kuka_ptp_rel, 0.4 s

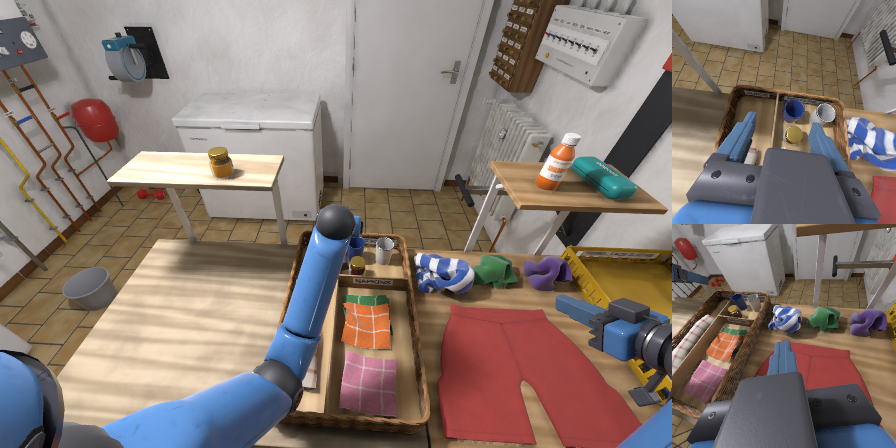R joints 39 16 131 57 -105 -32, 512 -333 287, 75 44 -50, 50 -86 0, 0. L joints -13 29 106 -14 -90 13, 689 129 235, 72 8 -69, 10 -99 0, 76. Torso joints 627. Base. Head 13 41. Camera 113 18 761, 73 16 -66, 22 -98 0

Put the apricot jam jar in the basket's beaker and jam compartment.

R: PTP_REL {A1 0.01, A2 0.02, A3 -0.09, A4 0.00, A5 0.02, A6 -0.04}
R: GRIP(3.0)
L: PTP_REL {A1 3.81, A2 0.79, A3 9.72, A4 0.48, A5 -4.29, A6 -3.86}
